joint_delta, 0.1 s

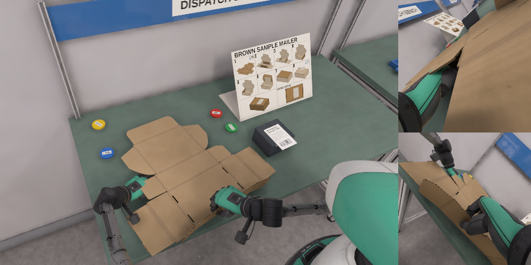R joints 26 26 -62 131 -6 -86 52, 366 27 965, 22 6 -97, 93 28 23, 0, tips 14 40 124, 19 53 125, 5 51 125, -12 48 120, -27 48 109. L joints 53 28 -53 44 111 -61 -87, 583 157 850, 8 -27 -96, -26 92 -28, 28, tips 55 -104 75, 27 -141 100, 4 -153 102, -17 -143 100, -40 -121 88. Torso joints 339. Base. Camera 53 371 1834, 53 -41 -74, -55 -83 7

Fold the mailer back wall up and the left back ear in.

R479511480494448528526500t500524489i500482491m500497499r500498499 L500500500500500500500501t500501500i500497496r500497497l499498497
